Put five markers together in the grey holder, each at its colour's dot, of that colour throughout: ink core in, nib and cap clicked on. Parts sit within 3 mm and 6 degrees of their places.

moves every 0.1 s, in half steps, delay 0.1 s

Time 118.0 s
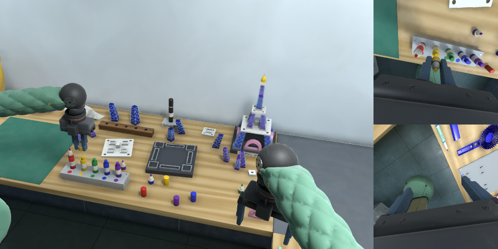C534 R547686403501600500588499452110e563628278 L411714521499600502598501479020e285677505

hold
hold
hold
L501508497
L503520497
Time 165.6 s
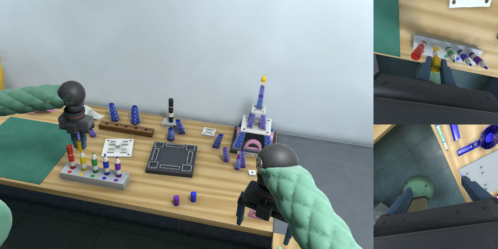C534 R547686403501600500588499452110e563628278 L411710521499600502598501479020e285676505

L501530502
L498532501
L497530499e501510502
L497526499e503504501
L497518499e505506503
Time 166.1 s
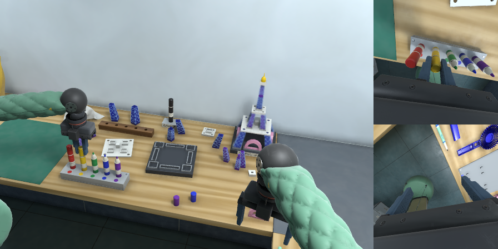C534 R547685403501600500588499452110e563628278 L411717521499600502598501479020e285678505

L497514499
L498500501
L498486501
L498482501
hold
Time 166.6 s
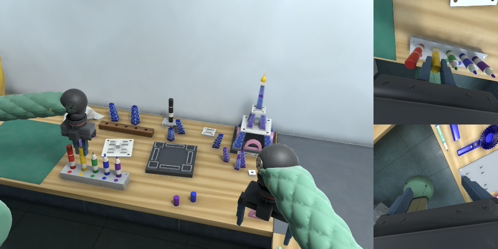C534 R547686404501600500588499452110e563628278 L411716521499600501598501479020e285678506

hold
hold
hold
L499508498
L499514498500500500515
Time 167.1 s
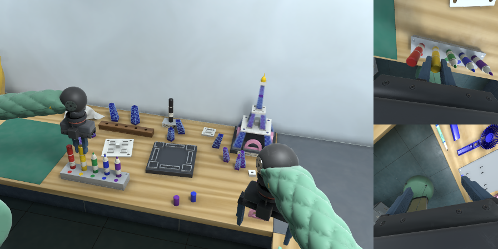C534 R547686403501600500588499452110e563628278 L411715521499600502598501479020e285678506

L499510498500500500511
hold
L497498499
hold
hold
